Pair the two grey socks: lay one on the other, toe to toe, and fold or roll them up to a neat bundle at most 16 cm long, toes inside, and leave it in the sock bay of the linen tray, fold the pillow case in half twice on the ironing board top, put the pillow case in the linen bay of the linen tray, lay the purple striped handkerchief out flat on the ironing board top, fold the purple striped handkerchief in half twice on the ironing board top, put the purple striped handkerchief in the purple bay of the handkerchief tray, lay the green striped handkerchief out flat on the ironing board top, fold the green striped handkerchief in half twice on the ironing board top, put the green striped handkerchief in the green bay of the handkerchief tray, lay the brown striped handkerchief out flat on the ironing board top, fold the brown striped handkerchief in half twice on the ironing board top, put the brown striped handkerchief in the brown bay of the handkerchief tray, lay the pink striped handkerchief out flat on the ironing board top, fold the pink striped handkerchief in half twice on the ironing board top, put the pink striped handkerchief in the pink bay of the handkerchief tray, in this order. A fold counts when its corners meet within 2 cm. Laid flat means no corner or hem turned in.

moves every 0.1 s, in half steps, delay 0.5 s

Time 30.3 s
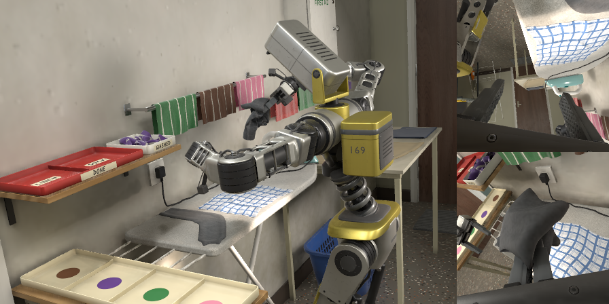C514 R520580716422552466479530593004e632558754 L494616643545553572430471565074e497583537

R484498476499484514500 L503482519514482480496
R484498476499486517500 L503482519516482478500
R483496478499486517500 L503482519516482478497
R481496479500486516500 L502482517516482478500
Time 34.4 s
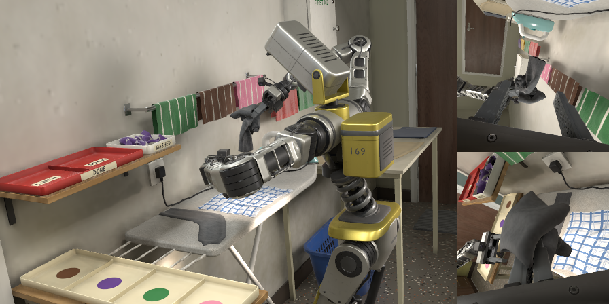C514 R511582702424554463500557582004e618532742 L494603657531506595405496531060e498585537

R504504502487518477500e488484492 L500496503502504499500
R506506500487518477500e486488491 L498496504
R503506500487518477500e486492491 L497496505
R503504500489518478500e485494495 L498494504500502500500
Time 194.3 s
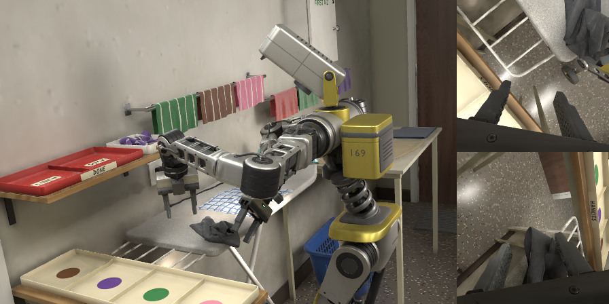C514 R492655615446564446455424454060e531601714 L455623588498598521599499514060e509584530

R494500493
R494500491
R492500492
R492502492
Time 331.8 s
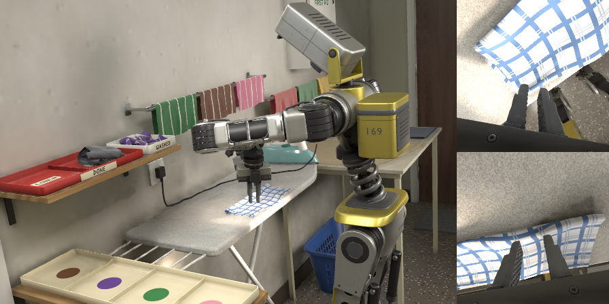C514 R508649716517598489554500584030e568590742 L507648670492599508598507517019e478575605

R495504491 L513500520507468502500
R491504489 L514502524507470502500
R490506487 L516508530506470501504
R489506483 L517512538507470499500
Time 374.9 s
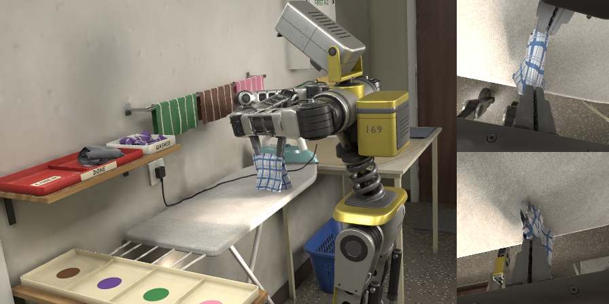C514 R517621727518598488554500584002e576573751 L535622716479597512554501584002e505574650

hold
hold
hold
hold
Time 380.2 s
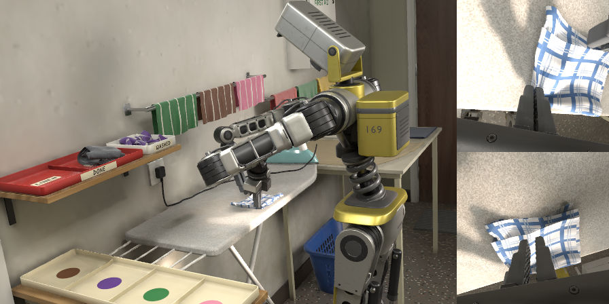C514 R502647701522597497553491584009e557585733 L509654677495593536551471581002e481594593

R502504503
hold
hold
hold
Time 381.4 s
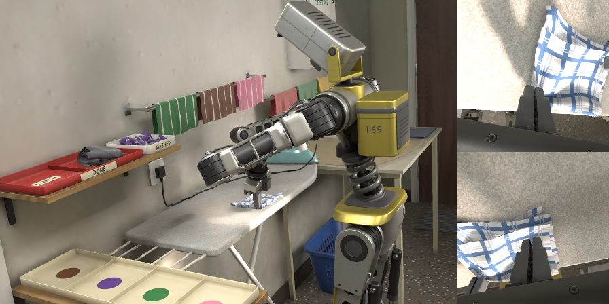C514 R511651709518598490553499585002e567588741 L509654677495593536551472581002e481594593

R498508501498502501500
R498512501
R500514500
R500512500
R498508501e498496501
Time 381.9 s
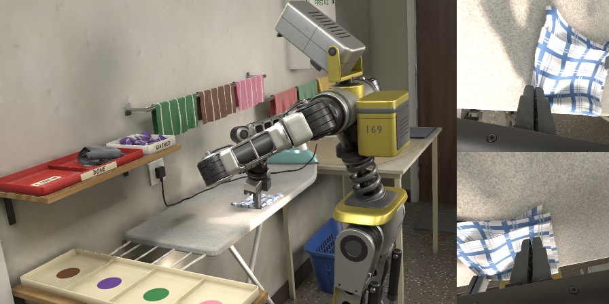C514 R511651709518598490553499585002e567588741 L509654677495593536551472581002e481594593

hold
R499500498
hold
hold
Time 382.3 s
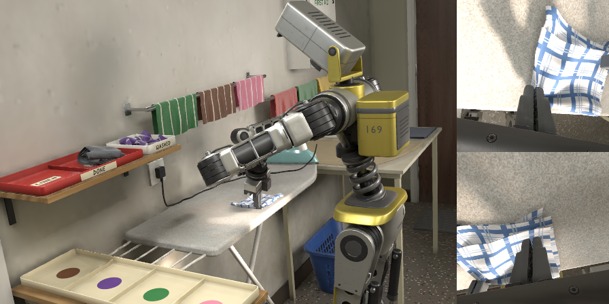C514 R511654709518598489554500584002e567589741 L509654677495593536551472581002e481594593

hold
R500502500
hold
R502504499
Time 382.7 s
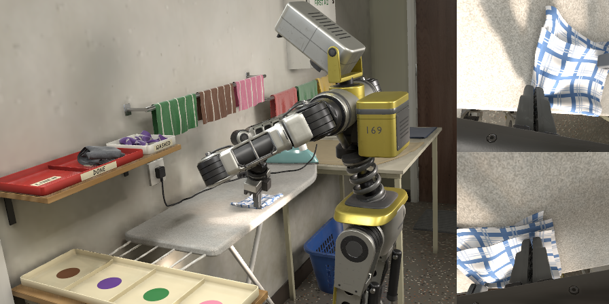C514 R510654709518598489554500584002e567589741 L509654677495593536551472581002e481594593

hold
R500502500
R500502500
R497504500
R494504502
R491502502
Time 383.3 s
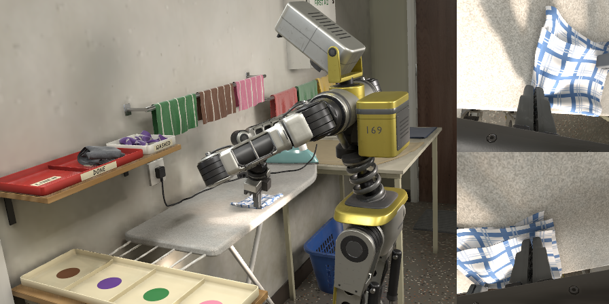C514 R510655708518598489554500584002e567589741 L509654677495593536551472581002e481595593

R491502502
R493502501
R493502501
R491502502
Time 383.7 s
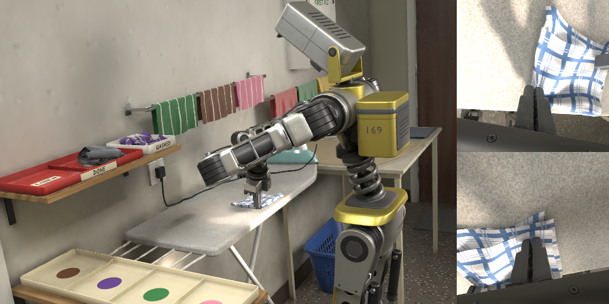C514 R510656708518598489554500584002e566589740 L509654677495593536551472581002e481595593

R492504503
hold
hold
hold
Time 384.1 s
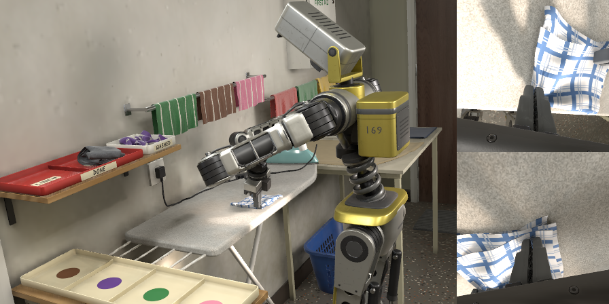C514 R508656709518598489554500584002e565590739 L509654677495593536551472581002e481594593

R497502500
R494502502
R492504503
R495504504
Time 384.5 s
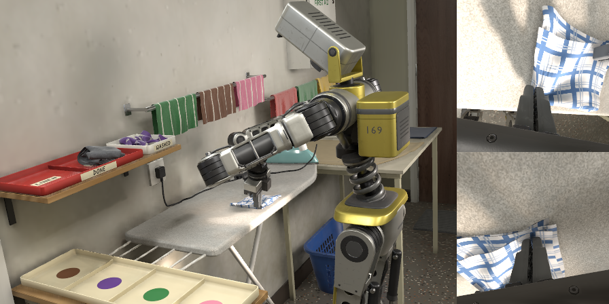C514 R507656709518598489554500584002e564590739 L509654677494593536551472581002e481595593

R495504504
R494504505
R494504505
R497504502
hold
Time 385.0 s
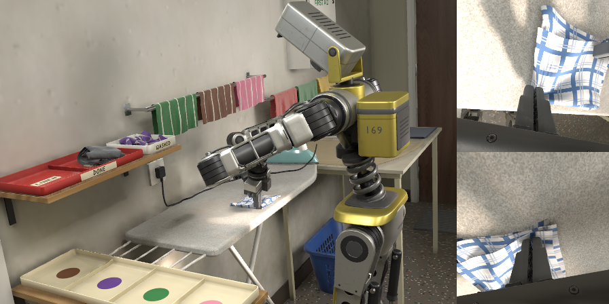C514 R506656709518598489554500584002e564590738 L509654677494593536551472581002e481595593

hold
R498496501500500503500 L500498500500500500514
R498486504 L500494500500500500516
R502472509501500502500 L501476494e493482498
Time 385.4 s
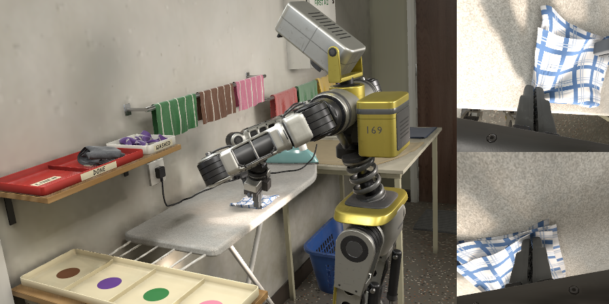C514 R505656710518598489554500584002e563590738 L509654677494593536551472581002e481595593

R508462517 L500460487497500500503
R514464530 L494466489492502499500
R518474542 L489478499486502498503
R523482548 L482488507482502497500
R527486550 L477494510482502497503
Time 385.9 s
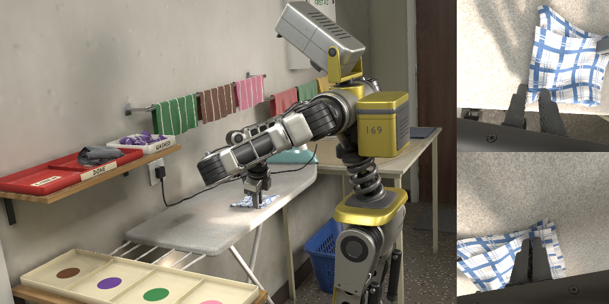C514 R505653711517598489554501584002e564588739 L509652677495593536551471581018e480593593

R527490550 L474496513480502498500
R528496552 L473498514478502497504
R526500548 L471500518475502497500
R524502543 L472504522475502497500
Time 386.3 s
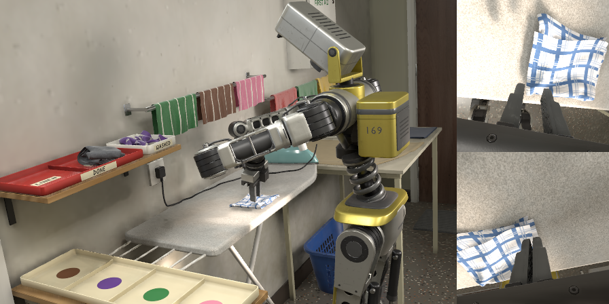C514 R509647719516598489554501584002e569585744 L507646676496596527552479583024e479588596

R516500530e517490512 L478502520480502498500
R512500518 L486502514487502500500
hold
R501500502 L498500501500500500504
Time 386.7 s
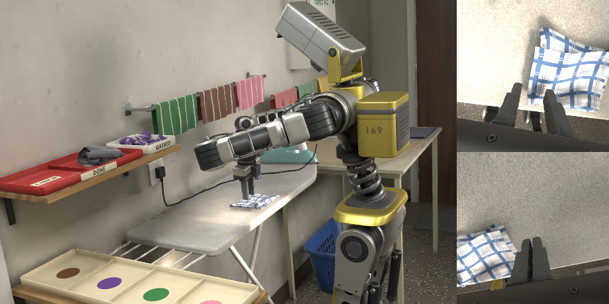C514 R515645730516598489554501584002e577584749 L501646679499599510553492585031e479585605

L498500501500500500500
L498500501500500500497
L500500500
hold
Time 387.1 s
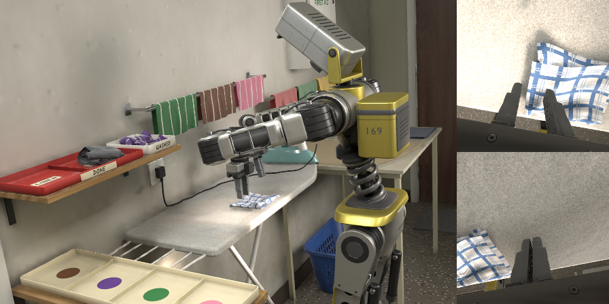C514 R518645735516598489554501584002e580583751 L498646682500600500554500584031e481584613

hold
hold
hold
L500498500
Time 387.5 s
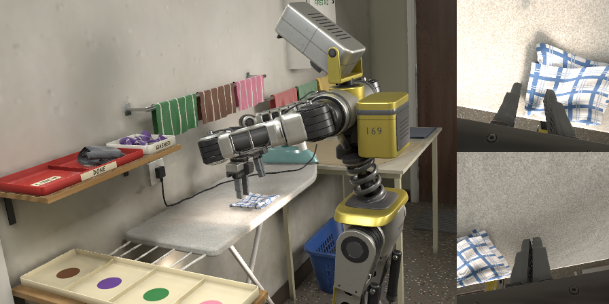C514 R518645735516598489554501584002e580583751 L498646683500600500554500584032e481584613

L500496500
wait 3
E505497
E525484
E556464
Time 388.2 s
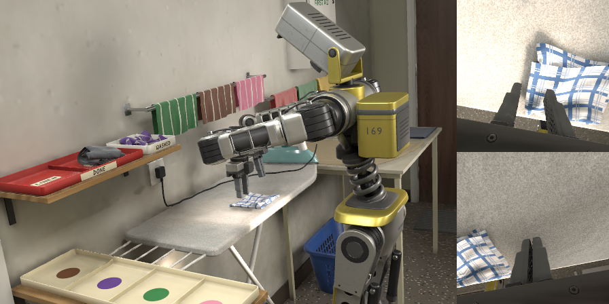C514 R518645735516598489554501584002e580583751 L498646683500600500554500584032e481584613

E590442
E615426
E626418
E621421
E601434
E569456
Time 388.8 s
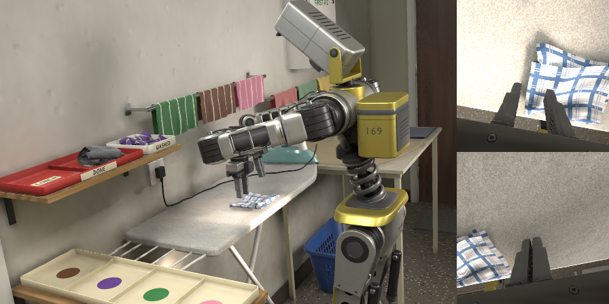C514 R518645735516598489554501584002e580583751 L498646683500600500554500584032e481584613

hold
hold
hold
hold
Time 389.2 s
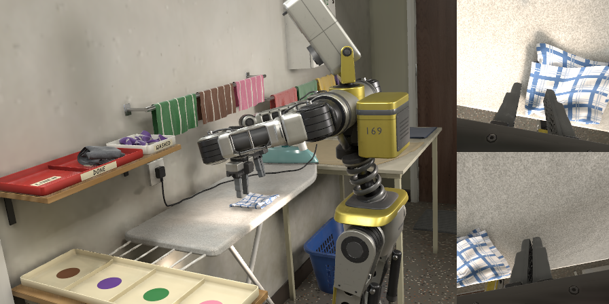C514 R518645735516598489554501584002e580583751 L498646682500600500554500584032e481584613

hold
hold
L502500500
L506500501500508500500
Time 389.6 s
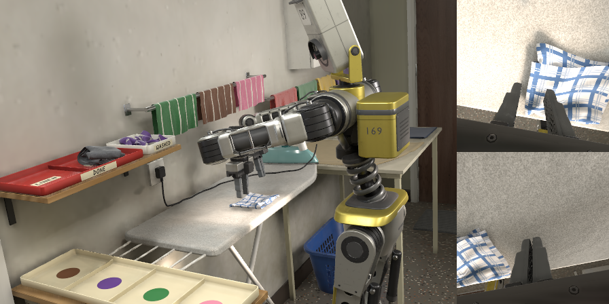C514 R518645735516598489554501584002e580583751 L498646683500600500554500584032e481584613

L509500504500518502500e502492509
L515500505500528502500
L521498508500534502500
L523500508500536502500
L519500508500538502500
L519500506499538504500
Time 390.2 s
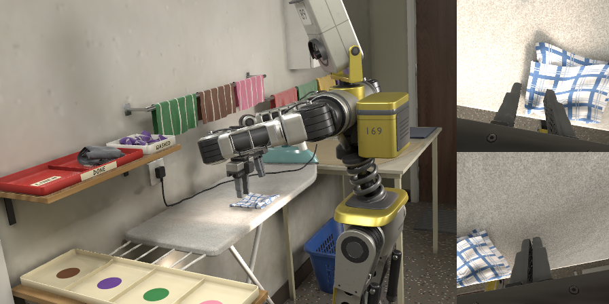C514 R518645735516598489554501584002e580582751 L498646683500600500557500582032e481584613

L519500506499536504500
L519502506500536502500
L519502506500536502500
L519500506500536502500e503490515
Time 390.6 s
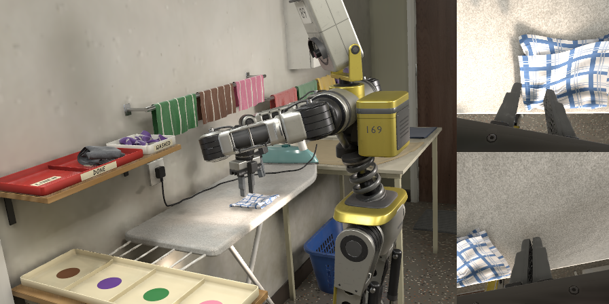C514 R518646735516598489554501584002e580582751 L503645684498600500577502564032e482583616

L517500507500536502500
L517500507500536502500
L519502506500538502500
L519504508499538504500
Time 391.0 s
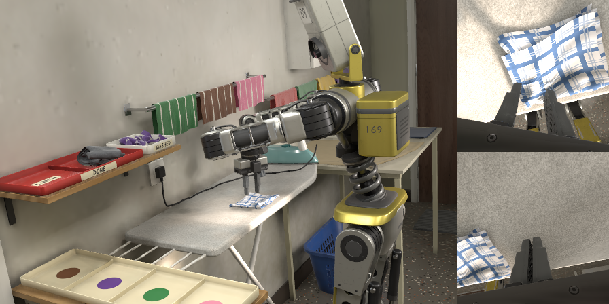C514 R518645735516598489554501584002e580582751 L507646686496600500592504540032e483583619

L519504508499536504500
L517504507500536502500
L515506505500536502500
L515510505500536502500
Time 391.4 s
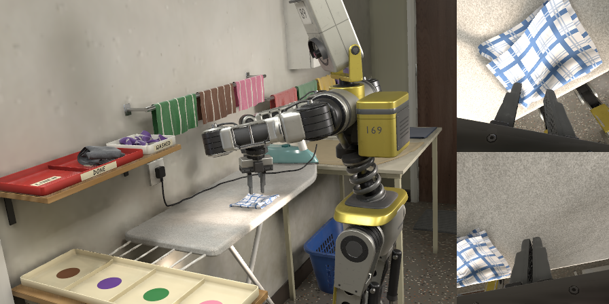C514 R518645735516598489554501584002e580582751 L511646687494600501599506513032e484581622

L517510507500536502500
L517510507500536502500
L517510505500534502500
L513510504500528502500e504494511
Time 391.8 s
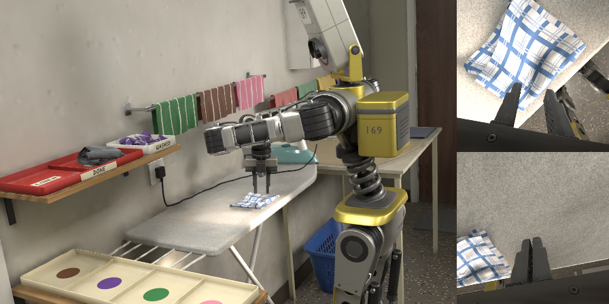C514 R518645735516598489554501584002e580582751 L515647689492600503598508484032e485581624

L508506503500520502500
L502502502
hold
L500500500500500500500
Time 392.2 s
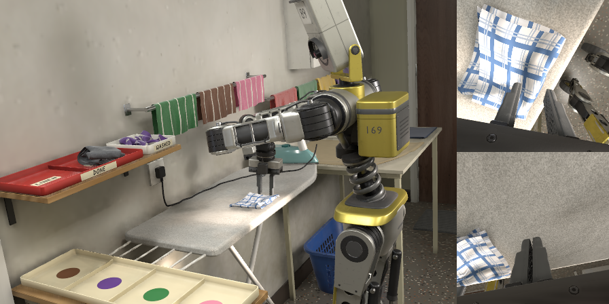C514 R518645735516598489554501584002e580582751 L519649690492600505590509457032e487581627

hold
hold
L500504500
L498510500
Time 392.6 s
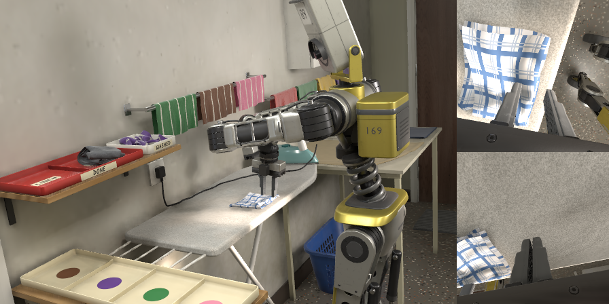C514 R518645735516598489554501584002e580583751 L520650690491599505584510447032e487581628

L496512499
L496512497
L498512498
L498512498
L500510500
L500510500
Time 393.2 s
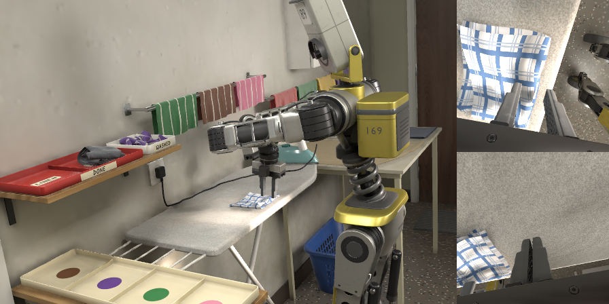C514 R518645735516598489554501584002e580583751 L520652690491599505584510447032e487581628

L500510500
L500508500
L500506500
L498506500
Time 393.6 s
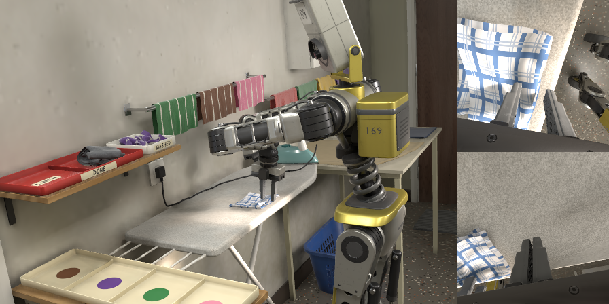C514 R518645735516598489554501584002e580583751 L520654690491599505584510447032e487583628

L498506500
hold
hold
hold
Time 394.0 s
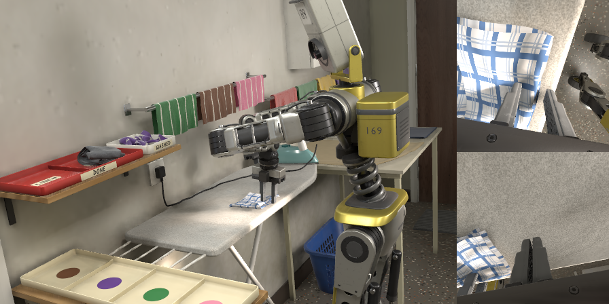C514 R518645735516598489554501584002e580583751 L520656690491599505584510447032e487584628

L500502500
L500504500
L500506500
L500506500500500500495
L498506502
L495504503500500500494
L493504503
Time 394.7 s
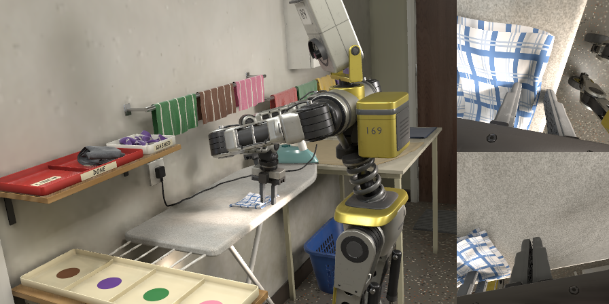C514 R518645735516598489554501584002e580582751 L519657690491599505584510447032e488584627

L493504503502500500494
L491504504
L493504503500500500495
L493504503
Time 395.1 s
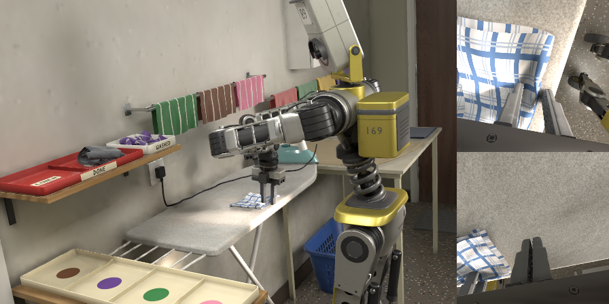C514 R518645735516598489554501584002e580583751 L519657690492600505584510447021e488585627

L493504503500500500497
L493504505
L493506503
L493506503
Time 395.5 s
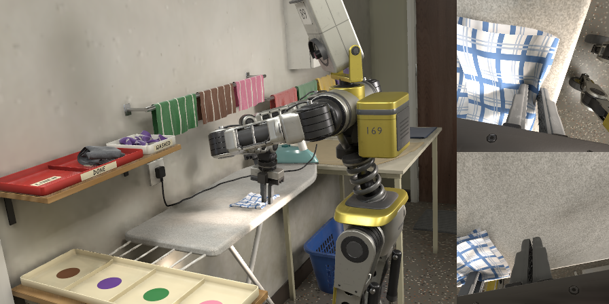C514 R518645735516598489554501584002e580583751 L518657691492599506584510446010e487584627

L493504503
L495504503
hold
hold
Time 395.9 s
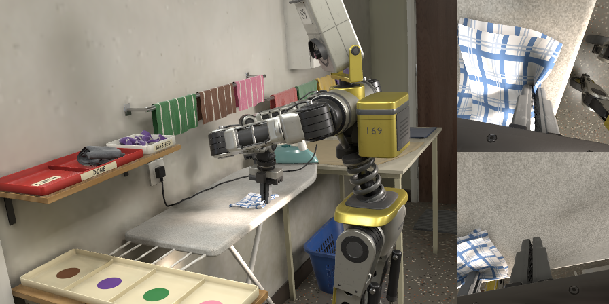C514 R518645735516598489554501584002e580583751 L517657691492599506584510446007e487584627

hold
L496494501
L494482501500498502500
L491468502
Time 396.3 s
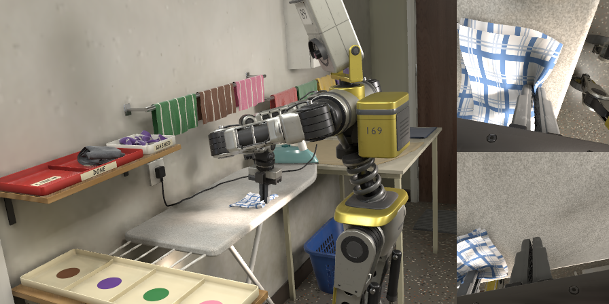C514 R518645735516598489554501584002e580583751 L516657692492599506584510446007e487584627

L491458502
L492454501500500502500
L492454501
L490454498502500502500
L489454496
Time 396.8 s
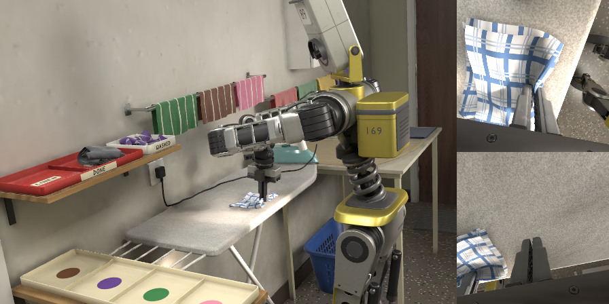C514 R518646735516598489554501584002e580583751 L515653692491599506584511447007e487582627

L489454492501500504500
L490452490501500504500e492466488
L490454486503500505500
L489458484503500505500
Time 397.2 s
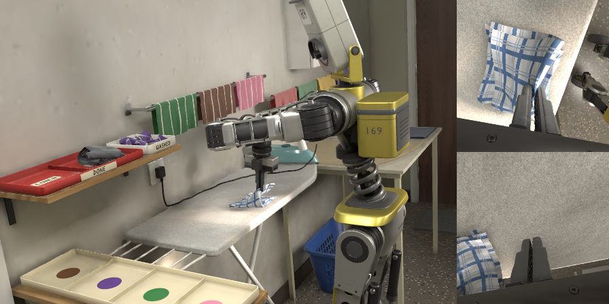C514 R518645735516598489554501584002e580582751 L513643692489599506584512447007e485577626

L489460480503500505500
L490462478503500505500
L489472480501500504500
L492482486501500504500
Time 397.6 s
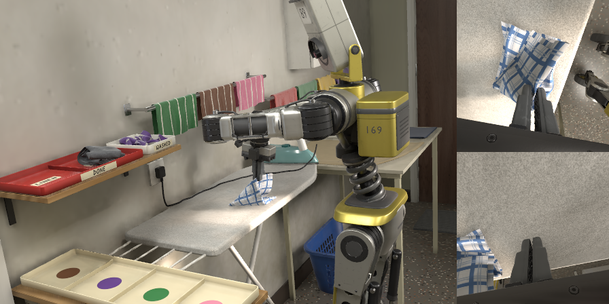C514 R518645735516598489554501584002e580582751 L511632690486599508584516447007e483570623

L495492493
hold
hold
hold
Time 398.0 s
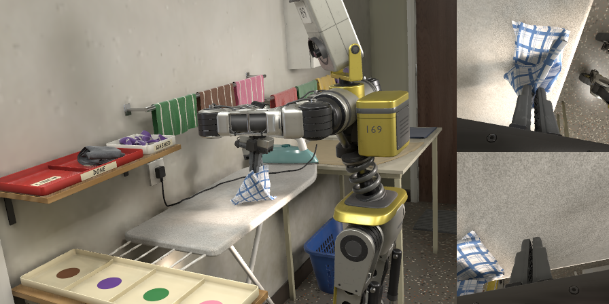C514 R518645735516598489554501584002e580582751 L509624685483598511583520448007e481566618

hold
hold
hold
hold
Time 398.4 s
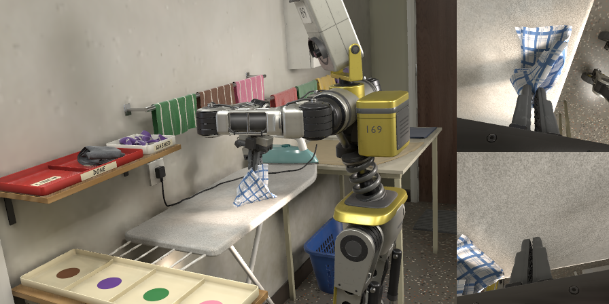C514 R518645735516598489554501584002e580582751 L508623684482598511583521448007e481565617

hold
hold
hold
hold
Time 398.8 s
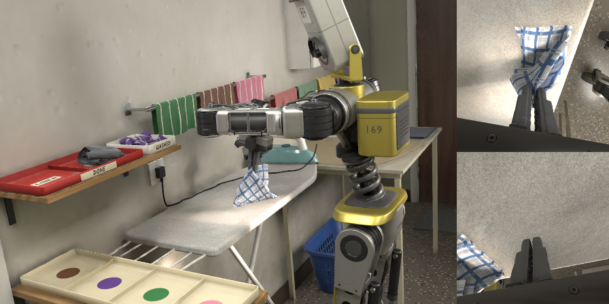C514 R518645735516598489554501584002e580582751 L508623684482598511583521448007e481565617

hold
hold
hold
E496502
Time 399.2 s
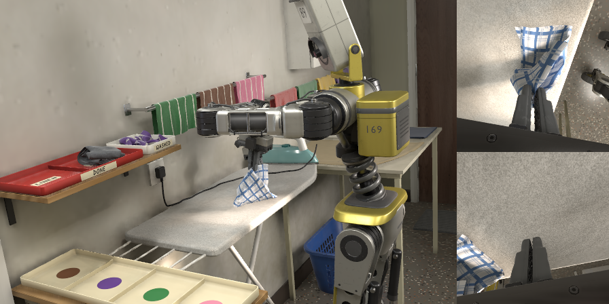C514 R518645735516598489554501584002e580582751 L508623684482598511583521448007e481565617

E477514
E447534
E414556
E388573
E375581
E377579
E395567
E427547
